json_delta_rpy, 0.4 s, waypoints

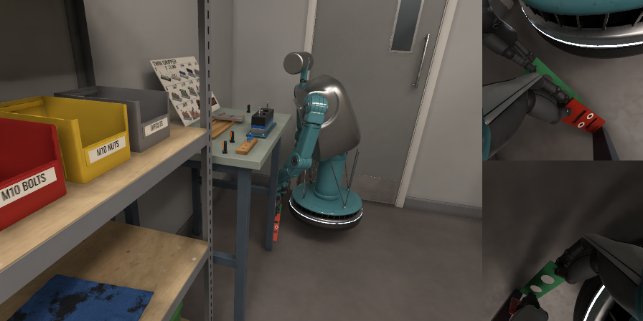R 313 -9 175, 22 77 -60, -12 -59 -80, 0, tips 15 43 123, 24 48 125, 6 49 125. L 336 117 174, 12 55 -83, 18 81 56, 0, tips 17 -40 123, 25 -53 125, 4 -51 125. Base. Camera 526 1784 1210, 2 -93 -37, -100 -4 3

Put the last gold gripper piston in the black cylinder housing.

{"right": {"position": {"x": -0.7, "y": -3.8, "z": 1.2}, "rotation": {"roll": -1.1, "pitch": -0.1, "yaw": 0.5}, "thumb": {"thumb_x": 5.3, "thumb_y": 25.8, "thumb_z": -12.9}, "index": {"index_x": -5.8, "index_y": -15.9, "index_z": -8.1}, "middle": {"middle_x": -0.8, "middle_y": -14.1, "middle_z": -8.4}}, "left": {"position": {"x": -1.8, "y": -4.1, "z": 6.4}, "rotation": {"roll": 0.1, "pitch": 0.0, "yaw": 0.0}, "thumb": {"thumb_x": 3.0, "thumb_y": -31.0, "thumb_z": -17.0}, "index": {"index_x": -6.5, "index_y": 18.0, "index_z": -8.9}, "middle": {"middle_x": 1.0, "middle_y": 13.3, "middle_z": -8.0}}, "base": {"forward": -0.1, "left": -0.1, "turn_left": 0.0}}
